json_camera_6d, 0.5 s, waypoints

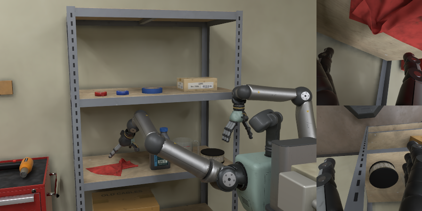R 425 169 1730, 2 99 15, -96 6 -27, 126, tips 0 -75 145, 23 74 147, 0 74 147, -23 74 147. L -216 262 1887, -37 66 65, -69 28 -67, 126, tips 0 75 145, 23 -102 130, 0 -74 147, -23 -102 129. Camera 623, -1 -99 -15
{"right": {"position": [0.425, 0.169, 1.730], "rotation": [0.273, 0.139, -0.952, -0.962, 0.055, -0.268], "gripper": 0.126, "thumb": [0.000, -0.075, 0.145], "index": [0.023, 0.074, 0.147], "middle": [0.000, 0.074, 0.147], "ring": [-0.023, 0.074, 0.147]}, "left": {"position": [-0.216, 0.262, 1.887], "rotation": [0.627, 0.694, -0.353, -0.687, 0.280, -0.670], "gripper": 0.126, "thumb": [0.000, 0.075, 0.145], "index": [0.023, -0.102, 0.130], "middle": [0.000, -0.074, 0.147], "ring": [-0.023, -0.102, 0.129]}}

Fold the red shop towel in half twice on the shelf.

{"right": {"position": [0.425, 0.169, 1.730], "rotation": [0.273, 0.141, -0.952, -0.962, 0.055, -0.268], "gripper": 0.126, "thumb": [0.000, -0.075, 0.145], "index": [0.023, 0.074, 0.147], "middle": [0.000, 0.074, 0.147], "ring": [-0.023, 0.074, 0.147]}, "left": {"position": [-0.217, 0.295, 1.805], "rotation": [0.626, 0.684, -0.374, -0.650, 0.191, -0.736], "gripper": 0.126, "thumb": [0.000, 0.075, 0.145], "index": [0.023, -0.103, 0.129], "middle": [0.000, -0.074, 0.147], "ring": [-0.023, -0.102, 0.129]}}
